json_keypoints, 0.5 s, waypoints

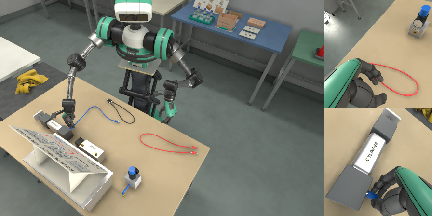R 578 -239 47, 17 31 -93, -30 -89 -35, 7, tips 13 34 124, 24 56 126, 5 56 126, -10 43 55, -22 42 51. L 428 332 207, -2 -43 -90, -63 -70 34, 24, tips 15 -27 125, 24 -66 125, 6 -67 125, -10 -40 66, -21 -39 60. Base. Camera 1195 549 1184, -64 -18 -74, -32 95 4
{"right": {"points": [558.1, -276.1, 159.6, 582.3, -226.5, 52.2, 574.2, -250.7, 42.6], "thumb": [13.3, 34.0, 124.5], "index": [23.9, 56.4, 126.0], "middle": [5.0, 55.9, 125.6], "ring": [-10.3, 42.9, 55.5], "little": [-21.9, 42.0, 50.6]}, "left": {"points": [429.7, 383.0, 315.3, 413.6, 316.0, 214.5, 441.5, 347.0, 199.3], "thumb": [15.3, -27.3, 124.6], "index": [23.9, -66.4, 125.4], "middle": [6.2, -67.1, 125.0], "ring": [-9.9, -40.1, 66.2], "little": [-21.3, -39.2, 59.6]}, "base": [0.0, 0.0, 0.000]}

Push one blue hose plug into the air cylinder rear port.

{"right": {"points": [569.3, -274.6, 158.8, 592.7, -228.2, 50.1, 586.8, -246.0, 43.1], "thumb": [17.5, 58.6, 114.6], "index": [21.2, 43.4, 120.7], "middle": [5.0, 43.9, 119.5], "ring": [-10.4, 43.2, 55.1], "little": [-21.5, 41.9, 50.6]}, "left": {"points": [430.0, 382.7, 315.1, 413.8, 315.9, 214.3, 441.8, 346.9, 199.1], "thumb": [15.4, -27.1, 124.6], "index": [23.6, -66.3, 126.2], "middle": [6.5, -67.0, 125.8], "ring": [-9.9, -40.1, 66.3], "little": [-21.0, -39.0, 60.3]}}
